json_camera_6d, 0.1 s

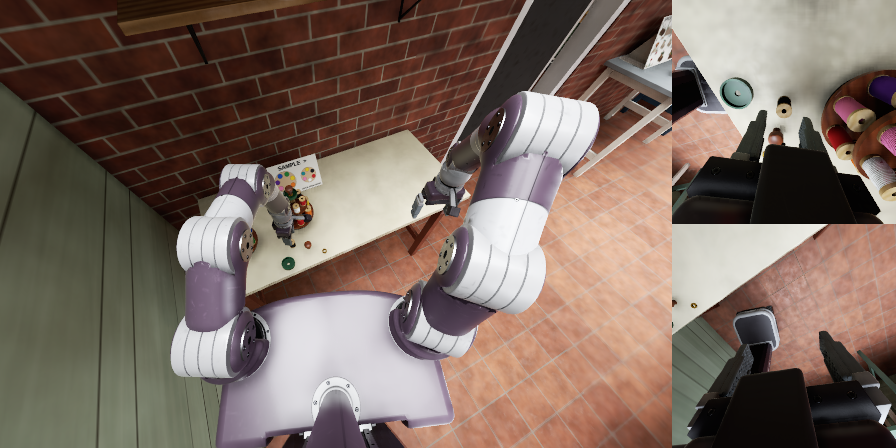R 296 -38 734, 0 51 86, 100 -8 5, 94. L -191 53 968, -1 51 86, 7 -86 51, 46. Base. Camera 1745, 0 -51 -86
{"right": {"position": [0.296, -0.038, 0.734], "rotation": [-0.096, -0.857, 0.507, 0.995, -0.083, 0.048], "gripper": 0.094}, "left": {"position": [-0.191, 0.053, 0.968], "rotation": [-0.997, -0.068, 0.031, 0.075, -0.858, 0.508], "gripper": 0.046}, "base": [0.000, 0.000, 0.000]}

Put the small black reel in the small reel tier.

{"right": {"position": [0.295, -0.039, 0.734], "rotation": [-0.096, -0.856, 0.508, 0.995, -0.083, 0.048], "gripper": 0.094}, "left": {"position": [-0.190, 0.058, 0.977], "rotation": [-0.997, -0.063, 0.036, 0.072, -0.864, 0.499], "gripper": 0.043}, "base": [0.000, 0.000, 0.000]}
